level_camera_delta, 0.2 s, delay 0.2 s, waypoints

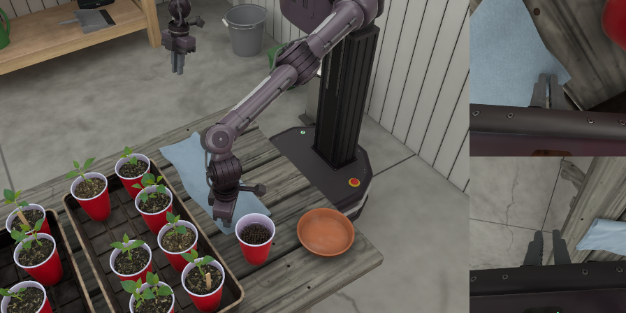R -230 886 1265, -14 97 -22, 77 -3 -64, 13. L -68 1022 747, -3 100 1, -21 0 -98, 4. Camera 1039, -3 72 70, 100 5 0

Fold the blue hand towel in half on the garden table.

R500500500500500500500 L500501500500500500503
